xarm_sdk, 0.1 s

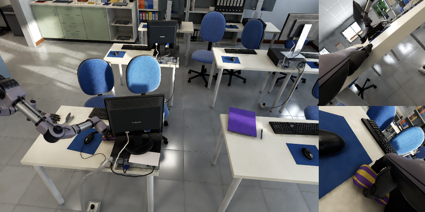R 360 -567 758, 2 -15 -99, 88 46 -5, 46, tips 15 14 125, 23 74 126, 5 74 126, -13 74 122, -34 77 110. L 354 23 685, 6 -45 -89, -8 89 -46, 30, tips 56 -104 74, 30 -144 97, 5 -154 101, -20 -144 97, -45 -124 83. Base. Camera -517 -1301 1979, 73 25 -64, 34 -94 2
right.set_servo_cartesian([359.5, -567.1, 758.0, -176.9, 7.9, 118.1])
right.set_gripper_position(404)
right.move_thumb(15.3, 13.7, 124.8)
right.move_index(22.9, 74.3, 125.6)
right.move_middle(5.0, 74.4, 125.6)
right.move_ring(-13.2, 74.4, 121.8)
right.move_little(-34.3, 76.8, 109.6)
left.set_servo_cartesian([354.3, 23.1, 685.1, -152.8, 0.9, -174.1])
left.set_gripper_position(265)
left.move_thumb(55.9, -103.6, 74.5)
left.move_index(30.3, -143.6, 97.0)
left.move_middle(5.0, -153.5, 101.4)
left.move_ring(-20.1, -144.5, 97.4)
left.move_little(-44.6, -123.6, 83.3)
base.move(0.0, 0.0, 0.0)

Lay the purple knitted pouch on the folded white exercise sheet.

right.set_servo_cartesian([359.3, -567.1, 758.1, -176.9, 7.9, 118.1])
right.set_gripper_position(349)
right.move_thumb(15.3, 17.6, 124.1)
right.move_index(22.4, 69.7, 125.1)
right.move_middle(5.0, 70.8, 125.5)
right.move_ring(-12.7, 68.7, 121.6)
right.move_little(-32.7, 69.0, 109.6)
left.set_servo_cartesian([353.3, 24.1, 681.9, -153.9, 0.7, -174.0])
left.set_gripper_position(232)
left.move_thumb(55.8, -103.7, 74.5)
left.move_index(30.4, -141.9, 98.7)
left.move_middle(5.0, -148.0, 107.2)
left.move_ring(-20.1, -143.8, 98.6)
left.move_little(-44.6, -122.5, 85.6)
base.move(-0.1, 0.0, 0.0)
